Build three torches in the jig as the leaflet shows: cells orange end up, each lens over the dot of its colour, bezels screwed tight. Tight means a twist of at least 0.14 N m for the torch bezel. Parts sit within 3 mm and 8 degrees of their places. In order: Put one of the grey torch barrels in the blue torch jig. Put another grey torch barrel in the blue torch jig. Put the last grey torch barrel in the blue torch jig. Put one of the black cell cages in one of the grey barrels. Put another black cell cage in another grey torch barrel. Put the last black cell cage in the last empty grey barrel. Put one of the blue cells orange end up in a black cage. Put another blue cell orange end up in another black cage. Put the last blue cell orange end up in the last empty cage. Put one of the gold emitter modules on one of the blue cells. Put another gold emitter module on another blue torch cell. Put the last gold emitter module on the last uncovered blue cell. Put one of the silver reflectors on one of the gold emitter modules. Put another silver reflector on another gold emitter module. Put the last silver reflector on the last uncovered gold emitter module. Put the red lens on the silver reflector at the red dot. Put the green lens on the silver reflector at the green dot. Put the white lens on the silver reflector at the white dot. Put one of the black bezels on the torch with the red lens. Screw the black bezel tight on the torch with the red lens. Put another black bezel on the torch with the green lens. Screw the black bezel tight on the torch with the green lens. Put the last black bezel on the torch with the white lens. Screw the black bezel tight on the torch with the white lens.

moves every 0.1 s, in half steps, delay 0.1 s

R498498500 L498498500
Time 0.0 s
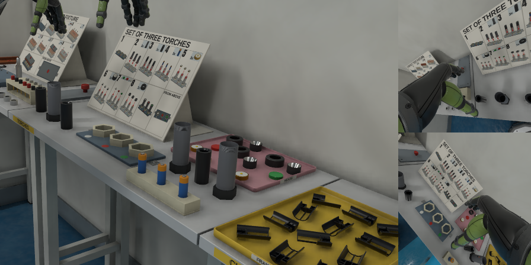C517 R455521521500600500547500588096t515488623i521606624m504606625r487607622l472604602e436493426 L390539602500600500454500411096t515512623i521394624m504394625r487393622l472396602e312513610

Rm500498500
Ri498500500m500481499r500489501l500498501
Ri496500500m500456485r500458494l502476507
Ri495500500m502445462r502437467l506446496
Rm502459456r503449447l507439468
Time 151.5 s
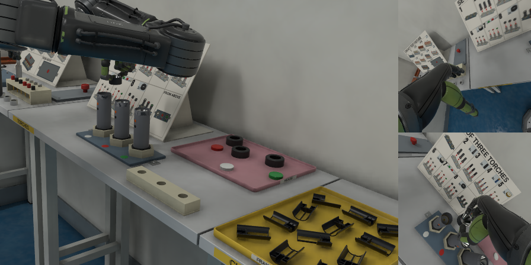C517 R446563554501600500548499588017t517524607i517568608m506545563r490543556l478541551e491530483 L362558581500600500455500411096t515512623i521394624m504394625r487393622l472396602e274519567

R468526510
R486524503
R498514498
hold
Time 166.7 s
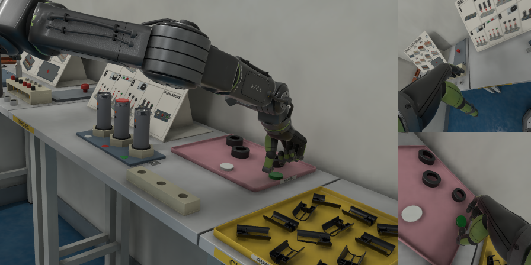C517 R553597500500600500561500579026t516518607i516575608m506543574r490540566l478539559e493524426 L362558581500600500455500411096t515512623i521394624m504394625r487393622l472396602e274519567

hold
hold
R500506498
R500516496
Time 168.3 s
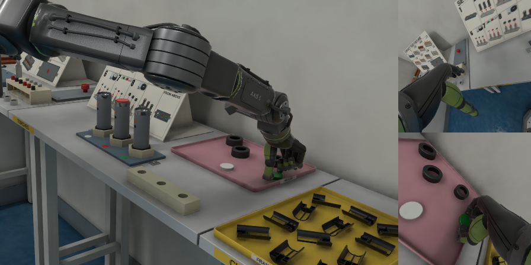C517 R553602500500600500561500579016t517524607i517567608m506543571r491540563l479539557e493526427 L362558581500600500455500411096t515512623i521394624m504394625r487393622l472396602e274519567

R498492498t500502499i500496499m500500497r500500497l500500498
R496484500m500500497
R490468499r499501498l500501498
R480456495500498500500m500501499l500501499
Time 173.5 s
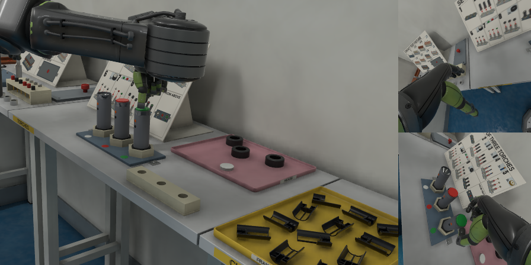C517 R473569522502600500504500600029t516516607i517576608m506543571r490540562l478540556e493521425 L362558581500600500455500411096t515512623i521394624m504394625r487393622l472396602e274519567

R557482485500494500500m500500503r500500502
R573500480500490500500r500500502l500500502
R585518478500488500500r500500502
R591528477500488502500i500499500r500500502l500500501
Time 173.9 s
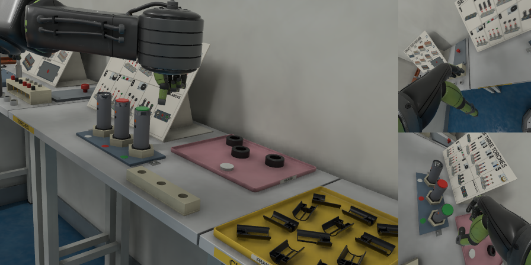C517 R491570517502600500496500600027t517518606i517576608m506543574r490540565l478540558e491517419 L362558581500600500455500411096t515512623i521394624m504394625r487393622l472396602e274519567

R591532475500488500500l501499502
R589534475500488500500
R587540477500488500500
R583546478500488500500
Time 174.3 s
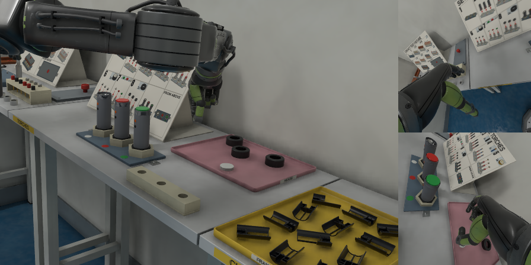C517 R509577513500600500488500599026t517518606i517575608m506543574r490540566l479539559e491518419 L362558581500600500455501411096t515512623i521394624m504394625r487393622l472396602e274519567

R573552480500488498500
R561558483500488498500
R543562488500490498500
R526560493
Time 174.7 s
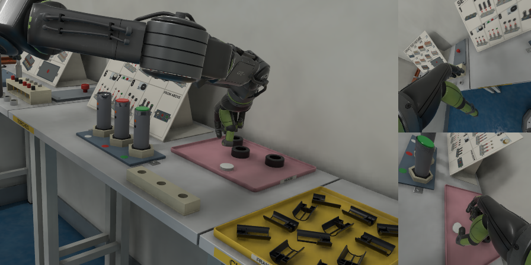C517 R523590509500600500479500598026t517518606i517575608m506543574r490540566l479539559e493523425 L362558581500600500455500411096t515512623i521394624m504394625r487393622l472396602e274519567

R512546495500498500500
R502528498e502504508
R498512498e504496508
R498500500e500496500
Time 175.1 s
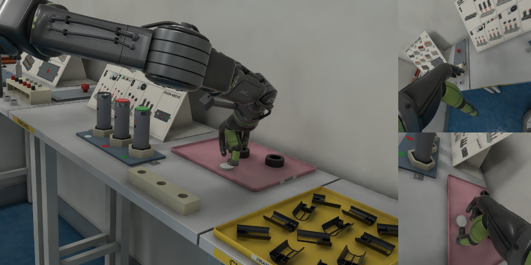C517 R524598509500600500478500598026t517518606i517575608m506543574r490540566l479539559e494525427 L362558581500600500455500411096t515512623i521394624m504394625r487393622l472396602e274519567

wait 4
R498496500
hold
R496496500
hold
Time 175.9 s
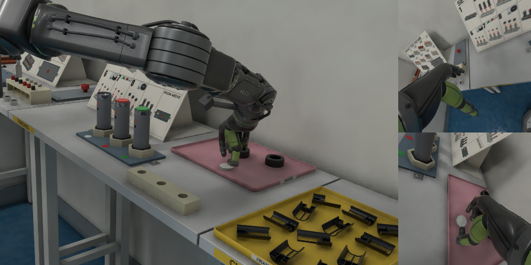C517 R524598509500600500479500598026t517518606i517575608m506543574r490540566l479539559e494525427 L362558581500600500455500411096t515512623i521394624m504394625r487393622l472396602e274519567

hold
R500506500
R502516500
R502518500
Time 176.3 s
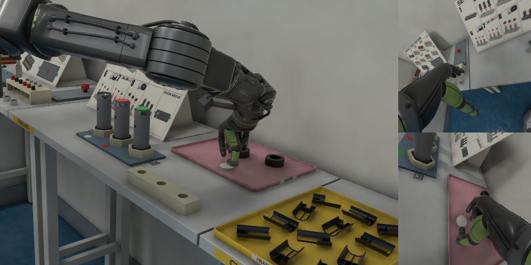C517 R524599509500600500479500598026t517518606i517575608m506543574r490540566l479539559e494526428 L362558581500600500455500411096t515512623i521394624m504394625r487393622l472396602e274519567

R500514500t500506500i500495500
R498508498t501510500
R498502498i501495500
Rt500501500i501495500
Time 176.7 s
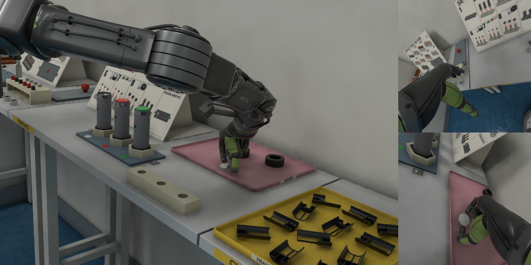C517 R525602509500600500479500598017t517525606i517571608m506543574r490540566l479539559e494527429 L362558581500600500455500411096t515512623i521394624m504394625r487393622l472396602e274519567

R498498500t499496500i500498500
Rt499495500i500498499r500501499
Rt500499499i500498498m500500497r500500497l500500498
Rt501504499i501494498
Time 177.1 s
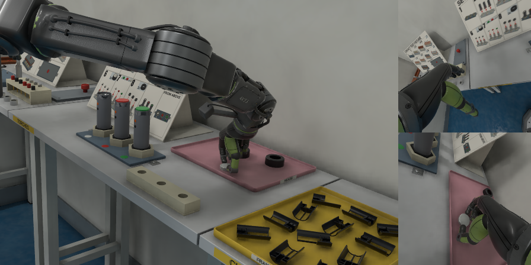C517 R525602509500600500479500598019t516522606i517568608m506543574r490540566l479539559e494527429 L362558581500600500455500411096t515512623i521394624m504394625r487393622l472396602e274519567

Rm500500497r500500497l501500497
Rt500500501i500501501m500500503r500500502l500500502
Rt500502499i500498499m500500502r500501502l500500501
R498492498t500504499i501496499m500500498r500501498l500501499
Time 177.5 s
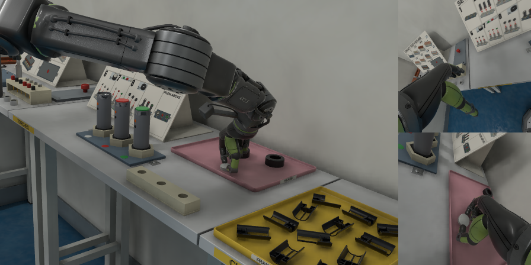C517 R525602509500600500479500598017t517523607i517567607m506543573r490540564l479539558e494527429 L362558581500600500455500411096t515512623i521394624m504394625r487393622l472396602e274519567

R498484498t500503499i501497499m500500497r500500497
R498464500t500504499i501495499m500500497r500500497
R494446502t500505498i501494498m500500497r500500497l500500498
R488426505500502500500m500500497l500500498
